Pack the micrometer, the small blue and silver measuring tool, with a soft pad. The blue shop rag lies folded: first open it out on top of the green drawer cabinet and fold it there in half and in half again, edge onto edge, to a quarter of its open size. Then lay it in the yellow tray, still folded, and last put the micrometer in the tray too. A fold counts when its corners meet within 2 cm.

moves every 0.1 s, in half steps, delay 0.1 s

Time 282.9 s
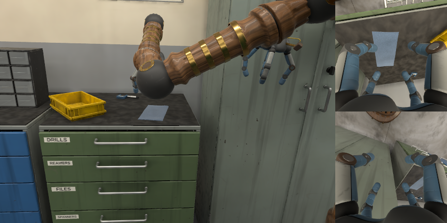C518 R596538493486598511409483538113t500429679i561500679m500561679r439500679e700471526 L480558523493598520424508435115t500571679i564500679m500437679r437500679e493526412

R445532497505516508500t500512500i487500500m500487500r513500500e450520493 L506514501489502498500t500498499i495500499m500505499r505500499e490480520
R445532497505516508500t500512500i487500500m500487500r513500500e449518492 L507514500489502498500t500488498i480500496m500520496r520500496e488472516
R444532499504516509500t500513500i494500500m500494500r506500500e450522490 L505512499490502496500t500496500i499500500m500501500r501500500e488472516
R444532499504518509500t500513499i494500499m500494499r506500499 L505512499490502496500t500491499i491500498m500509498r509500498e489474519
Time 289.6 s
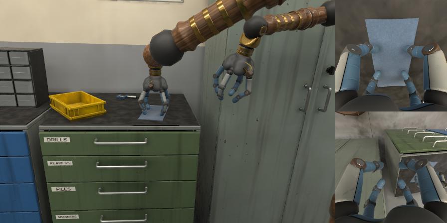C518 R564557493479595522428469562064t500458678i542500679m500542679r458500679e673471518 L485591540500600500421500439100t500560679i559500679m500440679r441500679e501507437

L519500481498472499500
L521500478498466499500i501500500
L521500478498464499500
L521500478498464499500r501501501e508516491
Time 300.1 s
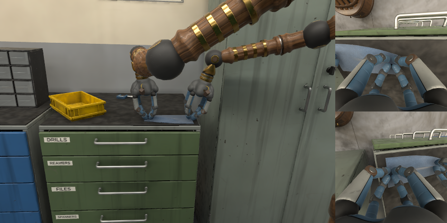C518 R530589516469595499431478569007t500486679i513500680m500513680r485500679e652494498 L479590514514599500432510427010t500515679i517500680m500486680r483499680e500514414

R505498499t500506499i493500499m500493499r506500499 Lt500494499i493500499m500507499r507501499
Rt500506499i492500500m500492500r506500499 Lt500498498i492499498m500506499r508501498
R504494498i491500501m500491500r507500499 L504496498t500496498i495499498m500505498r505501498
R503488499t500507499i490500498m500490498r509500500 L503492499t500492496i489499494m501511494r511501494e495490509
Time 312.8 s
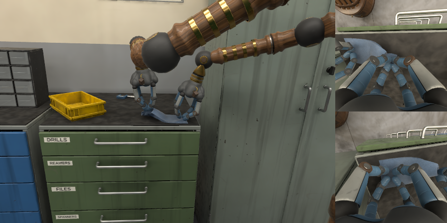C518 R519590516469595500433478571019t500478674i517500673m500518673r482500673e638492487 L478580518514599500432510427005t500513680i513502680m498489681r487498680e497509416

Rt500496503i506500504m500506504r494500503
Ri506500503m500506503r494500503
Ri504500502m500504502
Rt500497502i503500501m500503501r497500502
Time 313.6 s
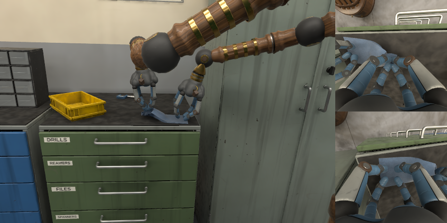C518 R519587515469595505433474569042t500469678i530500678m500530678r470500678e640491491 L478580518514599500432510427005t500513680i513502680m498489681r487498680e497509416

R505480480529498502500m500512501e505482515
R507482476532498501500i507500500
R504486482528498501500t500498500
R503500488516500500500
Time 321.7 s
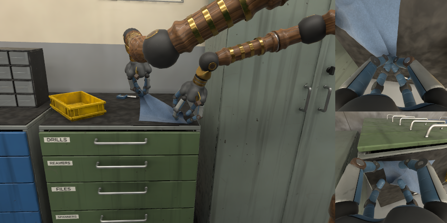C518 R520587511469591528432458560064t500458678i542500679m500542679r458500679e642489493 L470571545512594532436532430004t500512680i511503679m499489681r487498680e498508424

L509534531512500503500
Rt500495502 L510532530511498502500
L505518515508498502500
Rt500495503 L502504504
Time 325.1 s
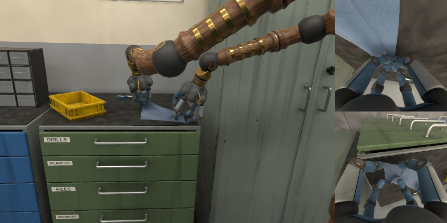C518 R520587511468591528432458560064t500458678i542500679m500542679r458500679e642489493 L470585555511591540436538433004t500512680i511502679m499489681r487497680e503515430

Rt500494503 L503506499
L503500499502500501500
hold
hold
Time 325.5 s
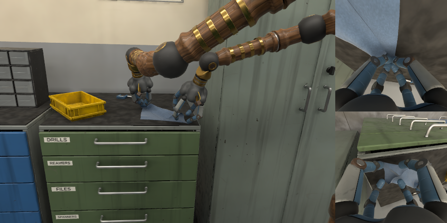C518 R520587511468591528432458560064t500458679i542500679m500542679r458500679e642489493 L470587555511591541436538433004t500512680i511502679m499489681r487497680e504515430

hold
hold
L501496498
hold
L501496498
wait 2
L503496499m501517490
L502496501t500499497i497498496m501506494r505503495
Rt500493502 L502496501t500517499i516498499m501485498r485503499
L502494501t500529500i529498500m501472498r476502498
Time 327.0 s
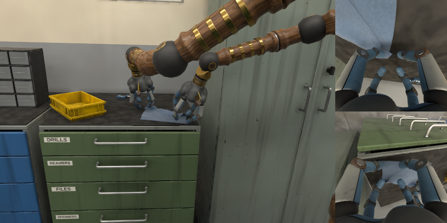C518 R520587511468591528432458560064t500458678i542500679m500542679r458500679e642489493 L470586556511591541436538433062t500540679i542500678m500459678r459500678e504515431

L500472500t500501500
L498452496e484476504
L498446487497502501500
L503452476494504499500
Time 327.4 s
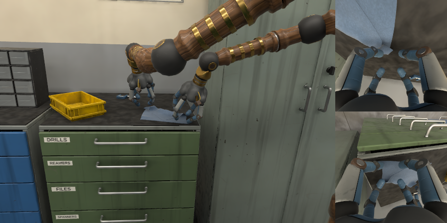C518 R520587511468591528432458560064t500458678i542500679m500542679r458500679e642489493 L469579556511591541436538433065t500542679i543500679m500458679r458500679e501511429

L511472460486510496500
R504502498 L516492444478516494500
R503484499497500501500 L522506434474518493500
R503468502493500500500 L522510429474518493500e488480504
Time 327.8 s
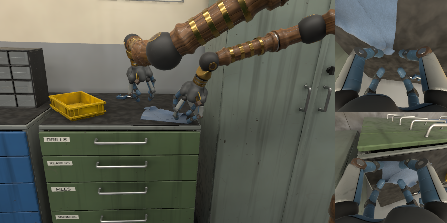C518 R520587511469591527432458560065t500457679i542500679m500542679r458500679e642489493 L472575545516595528431531435065t500542679i543500678m500458679r458500679e498508427

R501468505483502501500t500499501 L522510429474518493500e488478504
R502478508471506501500t500504499 L523510427474518493500
R503484511465508500500t500505498 L525510429472518492500
R501486510465506500500t500504498 L522510434474518493500
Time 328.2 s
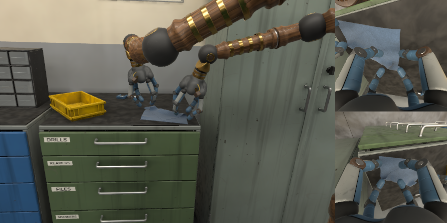C518 R520581513469594513434469569068t500455680i542500679m500542679r458500679e643488494 L477578529523597507424523439065t500542679i543500678m500458679r458500679e496506425

R500492504478502501500 L513506459484512495500
R503496499t500501500 L505500484
hold
R504496498 L504498498497500501500
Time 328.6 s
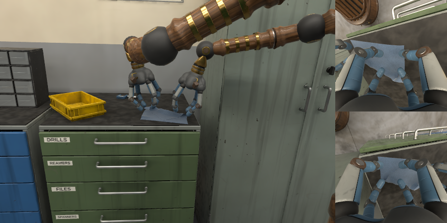C518 R519580513469595501435478573065t500457679i542500679m500542679r458500679e642488494 L478579522526597497421519442065t500542679i543500678m500458679r458500679e496505425

hold
R502500497 L504502498500498500500
R497516493500496500500 L504522500500486500500
R491534488500494500500e463506461 L502542504500474500500
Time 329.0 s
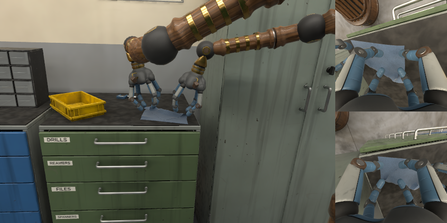C518 R519581513469595501435478573065t500458679i542500679m500542679r458500679e641489492 L479580522526597496422518440065t500542679i543500678m500458679r458500679e497506426

R493534489 L503538502500480500500
R500522496502498501500 L503524499
R505516499 L501516498
R507516497 L504514498
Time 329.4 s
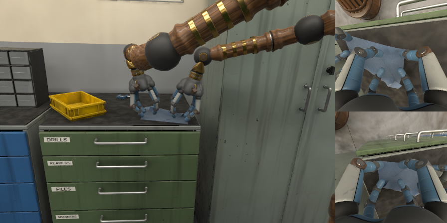C518 R517588512469595500433478571065t500458679i542500679m500542679r458500679e637491488 L479588523526596499429518432065t500542679i543500678m500458679r458500679e499510426

R505508496 L504508498
hold
Rr498500501
R504504498t500497501r498499501
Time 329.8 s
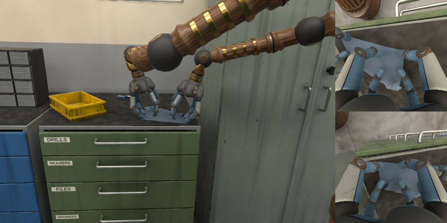C518 R518589512469595500433478571062t500460678i542500679m500542679r459501678e637491487 L479589523526597499429518432065t500542679i543500678m500458679r458500679e499510427

Rt500500501i498500500m500497500r501499501 Lt500498500i498500500m500502500r502500500
R505504499t500502501i496500500m500495500r504499501 Lt500496500i496500500m500504500r504500500
R507504500t500503501i496500500m500495500 L500502500
R507504500t500503501i495500500m500495500r504499500 Lt500496500i496500500m500504500r504500500
R507504500t500503501i495500500m500495500r504499500 L499500502t500497500i496500500m500504500r504501500
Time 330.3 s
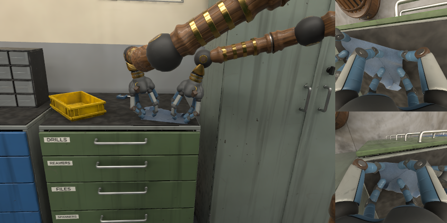C518 R518589512469595500433478571054t500464678i539500679m500538679r464501678e637491487 L478590523526597499429518432057t500537678i539500678m500461679r462499678e499510427

R509504501t500503501m500495500r504499500 L499500502t500497501i496500501m500504501
R509504501t500503501i495500500m500495500r503500501 L499500502t500497501i496500500m500504500r503501501
R508504498t500503501i495500500m500495500r503500501 L500500500t500497501i495500500m500505500r503500501e496492510
R508502498t500502501i495500500m500494500r503499501 L500500500t500496501i494500500m500506500r503500501
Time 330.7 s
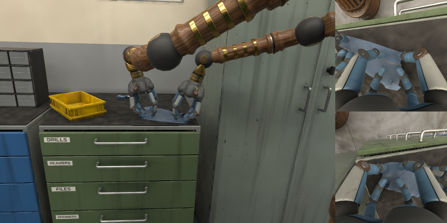C518 R519590513469595500433478571043t500470678i534500679m500533679r469501678e638492488 L478590523526597499429518432049t500533678i536500679m500465679r466500678e499509428

R507502500t500503501i495500500m500494500r504499501 L497500501t500496500m500505500r504500500
R507502500t500503501i495500500m500494500r504499501 L497500501t500495500i495500500m500505500r505501500
R509502501t500503501i495500500m500494500r504499501 L499500502t500495500i494500500m500506500r504501500
R510502499t500503501i495500500m500494500r504499501 L500500500i494500500m500506500r504501501
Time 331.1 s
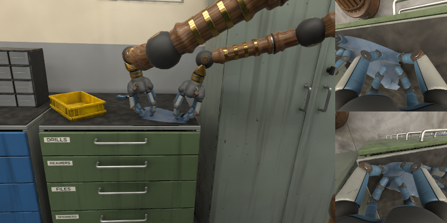C518 R519590513469595500433478571029t500476678i528500679m500525679r475501678e639492489 L477590524526597499429518432036t500526678i529500679m500471679r472500678e499508429

R508502498t500503501i495500500m500494499r504499500 L498500499t500496501i494500500m500506500r504500501
R508502498t500503501i495500500m500494499r504499500 L498498499t500496500i494500499m500506499r504500500
R507502500t500503501i495500500m500494500r504499501 L498500499t500496500i494500499m500506499r505500500
R509502501t500503501i495500500m500495500r504499501 L497500501t500495500i494500500m500506500r505500500
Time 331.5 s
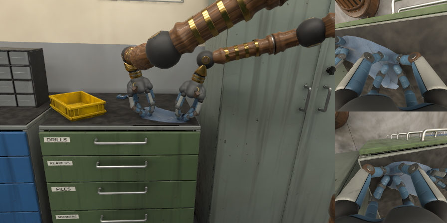C518 R520590513469595500433478571016t500482678i522500679m500519679r481501678e640492490 L476590525526597499429518432023t500521679i522500679m500478679r477500679e499508430

Rt500503501i494500500m500495500r504500501 Lt500496500r504501500
R508502498t500504501i494500500m500494500r505499500 L500498500t500496500i495500500m500505500r504501500
R510502499t500504501i494500500m500494500r505499500 L498498499t500495500i494500499m500506499r505501500
R509502501t500505500i494500499m500494499r506499499 L497498501i494500499m500506499
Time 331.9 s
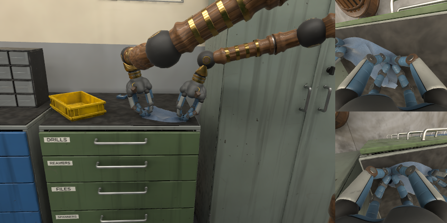C518 R521590514469595500433478571007t500487679i516500680m500514680r486502679e642493491 L475590525526597499429518432012t500516679i517500679m500484679r483500679e499508431

R509504501t500506499i493500499m500492499r507498499 L499498502t500495500i494500500m500505500r505500500
R509504501t500501499i492500499m500490500r502498499 L500500500t500495500i494500500m501505500r505500500
Ri491500498m500491500 Lt500494499i493500499m501506499r506500499
Rt500505498i493501496m501491495r507497497 L501500498t500498499i497500498m501508500r507501499
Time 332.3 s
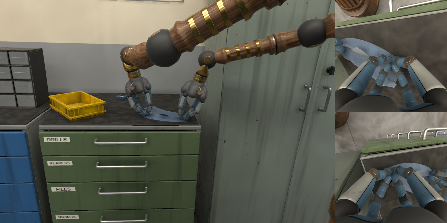C518 R522590514469595500433478571004t500488680i514499682m499512684r487503681e642493491 L474590525526597499429518432006t500512680i514500681m499487681r485499680e498507431

R504502498t500510496i488502493m501486490r513498494 L501498498t500496498i495500497m501509500r504502498
R504496498t500513493i483502489m501480486r519498490 L503492499t500492496i488500494m501510494r510502495
R503480502t500514492i481501488m501477485r520497488 L502478504t500487494i483500492m501514489r515502491
R505462508 L502462508t500485492i481500490m501518486r519502489
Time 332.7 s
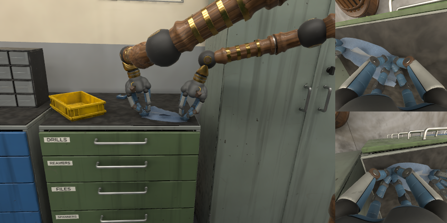C518 R522590515469595500433478571003t500490680i512498680m499512683r487503680e643492492 L474589526526597499429518432003t500512681i510500679m499489682r486498680e498506432

R505454510 L503454511
R504458509e489474503 L504458509t500486492
R504474505e485482498 L502474504i484500490
hold
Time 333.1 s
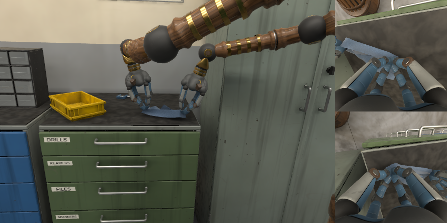C518 R522581517469595500433478571002t500490680i512498680m499512682r488503680e644488495 L474581528526597499429518432002t500511680i508500679m499490680r487497680e497503433

Rr519497489
hold
hold
hold
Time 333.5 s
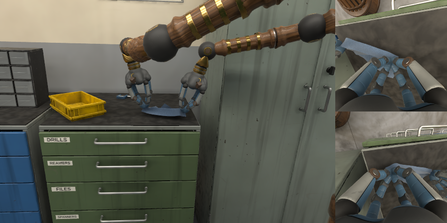C518 R522581517469595500433478571002t500490680i512498680m499512682r488503680e644488495 L474581528526597499429518432002t500511680i508500679m499490680r487497680e497503433

Ri483502490
L504498498
hold
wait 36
R511476516504500500500 L508476502512496503500
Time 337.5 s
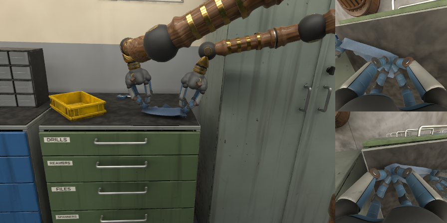C518 R522581518469595500433478571002t500490680i512498679m499512682r488503680e644488495 L474581528526597499429518432002t500511680i508500679m499490680r487497680e497503433

R518454537510498499500 L515454507524490507500e496514449
R521446543517498499500 L516446508521490508500e496508457
R521448539523500497500 L515448509512492507500e495500481
R520450540530500497500 L516450512509492508500e495496492
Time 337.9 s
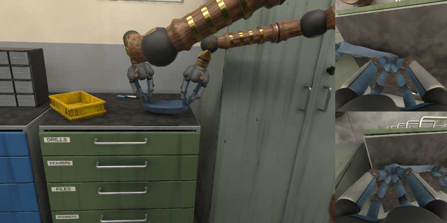C518 R526571527470595512432470567002t500490680i512498679m499512682r488503680e649482502 L476570531520597514433523430002t500511680i508500679m499490680r487497680e496506422

R518450539534500498500 L515450514509492508500
R519450538537502497500 L513448513507492507500
R519450535534502498500 L513448510507494507500
R512448531527502498500 L508448514510496504500
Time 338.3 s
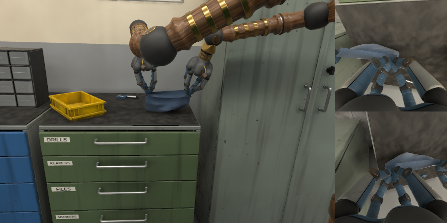C518 R529560537471589536432454557002t500490680i512498680m499512682r488503680e652474506 L479559535513597521435524428002t500511680i508500679m499490680r487497680e495505419

R506448525522504499500e488468500 L502446520509498501500
R501448522519502500500e480466497 L502446524507500500500
R501450522517502499500 L502448524507500500500
R501450522517504499500 L500448523509500501500
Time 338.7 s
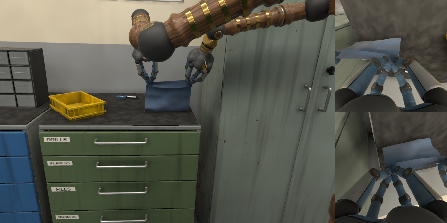C518 R529549543473582550433447551002t500490680i512498680m499512682r488503680e651466508 L479548540512596526436528429002t500511680i508500679m499490680r487497680e493501422

R502452524519504500500 L500450526511500502500e492480516
R501462533523504500500 L500460535513498501500e495484520
R498474541529504499500 L500472542513498501500
R498486546533506499500 L499484548516500500500
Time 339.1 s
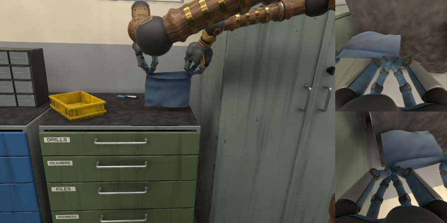C518 R529540552475572564434439543002t500490680i512498680m499512682r488503680e648463506 L478540549511593535436534431002t500511680i508500679m499490680r487497680e492498425

R499494548535506500500e467508473 L498490553518500502500
R499496551523502500500e473508479 L498494553513498501500
R500492549512500500500 L500492549
R503494530 L501492529
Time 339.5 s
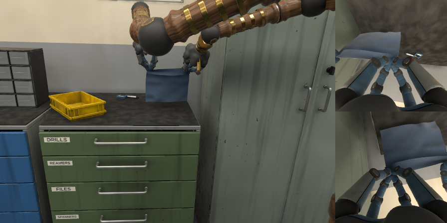C518 R528539564477560576434432534002t500490680i512498680m499512682r488503680e644464503 L477538561512590543436540434002t500511680i508500679m499490680r487497680e494498432

R505498508502500501500 L503496507
hold
hold
hold
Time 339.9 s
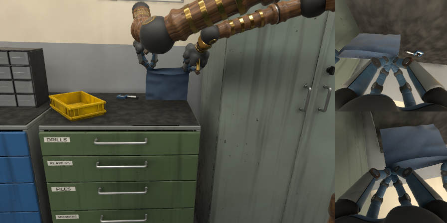C518 R528539565477560577435432533002t500490680i512498680m499512682r488503680e644464503 L477538562511590543436540434002t500511680i508500679m499490680r487497680e494498433

hold
hold
R504500498 L503498499
hold
